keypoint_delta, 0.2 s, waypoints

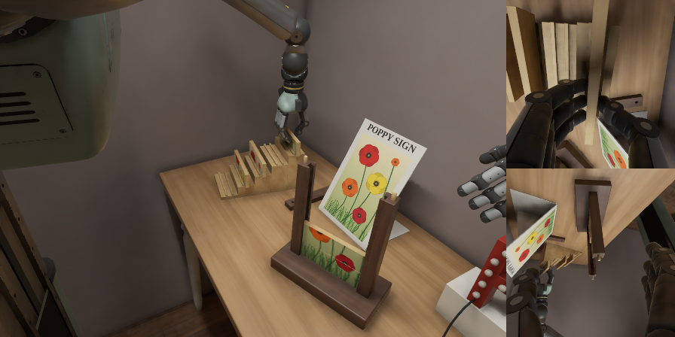R 351 269 415, -50 79 35, -58 0 -82, 126, tips 0 -75 145, 23 74 147, 0 74 147, -23 74 147. L 123 462 951, 2 100 0, 97 -2 25, 8, tips 0 15 145, 23 -11 147, 0 -10 147, -23 -10 147. Base. Camera 1399, 0 53 85, 100 0 0

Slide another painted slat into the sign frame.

R500500500 L500499500492501497507500501t500486494i500508497m500506497r500506497 B500500500
